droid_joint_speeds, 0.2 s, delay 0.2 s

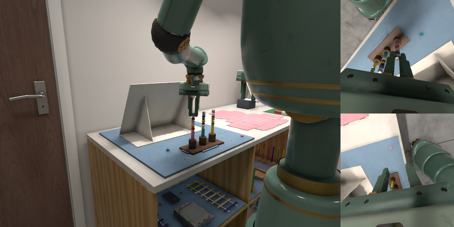R joints 9 17 -7 102 147 138 44, 378 -287 1010, 0 0 -100, -100 -8 0, 40. L joints 42 2 -67 66 71 -103 -143, 417 0 965, 0 1 -100, 78 62 0, 12. Torso joints 564. Base. Camera -174 499 1142, 81 -53 -23, -55 -84 0

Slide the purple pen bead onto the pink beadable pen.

[0.00, 0.00, 0.00, 0.00, 0.00, 0.00, 0.00, 0.64, 0.01, 0.00, 0.00, -0.01, 0.00, 0.00, -0.04, 0.91, 0.000, 0.000, 0.000, 0.00]
